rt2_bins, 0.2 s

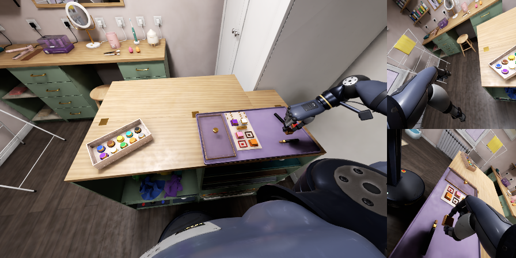R 292 -541 89, 0 0 -100, 34 94 0, 14, tips 15 25 124, 16 63 125, 7 45 63, -10 42 56, -22 42 51. L 381 420 309, 0 0 -100, -97 -26 0, 96, tips 15 12 123, 21 -106 124, 4 -106 125, -13 -107 122, -28 -104 102. Camera 120 -29 532, 58 -23 -78, -37 -93 0

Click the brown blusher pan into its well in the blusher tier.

0 148 157 128 129 128 131 255 128 128 128 128 128 128 128 128 128 128 128 128 128 128 128 128 128 128 128 128 128 0 128 128 128 128 128 128 128 128 128 128 128 128 128 128 128
